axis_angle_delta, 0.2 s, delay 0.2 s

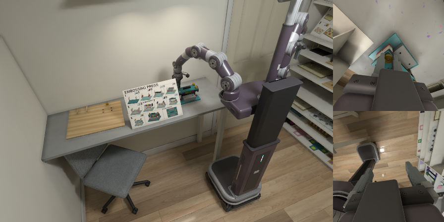R 229 -469 329, 0 -1 -100, 0 -100 1, 94. L 518 372 115, 1 0 -100, 62 -78 0, 23. Base. Camera -843 909 1094, 73 -23 -65, -34 -94 -5

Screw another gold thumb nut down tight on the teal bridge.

left position: 0.0 0.0 0.1; rotation: 0.01 0.00 -1.00 23.5; gripper: 1.9
